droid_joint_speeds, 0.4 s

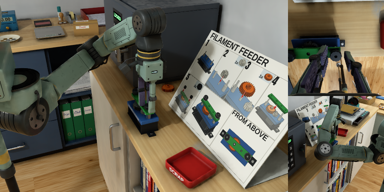R joints -51 95 55 119 66 116 103, 583 -41 962, 0 -2 -100, 3 -100 2, 38. Torso joints 559. Base. Camera 343 -724 1405, 27 82 -50, 95 -31 0

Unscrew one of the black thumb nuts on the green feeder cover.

[0.00, 0.00, 0.00, 0.00, 0.00, 0.00, 0.00, 1.00, 0.000, 0.000, 0.000, 0.000]
